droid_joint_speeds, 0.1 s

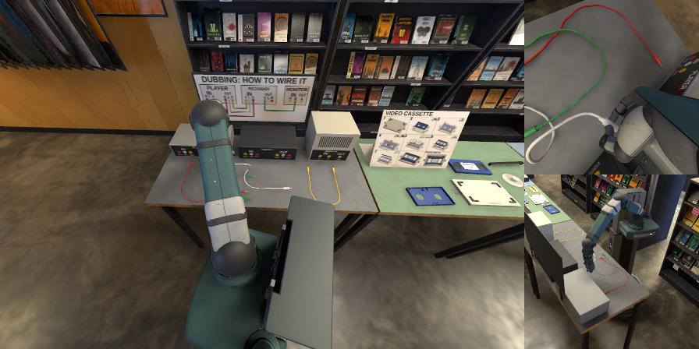R joints 61 49 81 50 -81, 300 -501 49, -57 -20 -80, 75 27 -60, 1, tips 18 34 106, 19 56 108, 6 45 63. Torso joints 665. Base. Head -75 52. Camera -40 100 750, 17 -60 -78, -96 -27 0

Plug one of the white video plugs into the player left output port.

[-0.13, 0.08, -0.13, 0.05, 0.13, 1.00, 0.000, 0.000, 0.000, 0.000, 0.000, 0.000, 0.000, 0.000, 0.000, 0.000, 0.000, 0.000, 0.00, 0.00, 0.00]
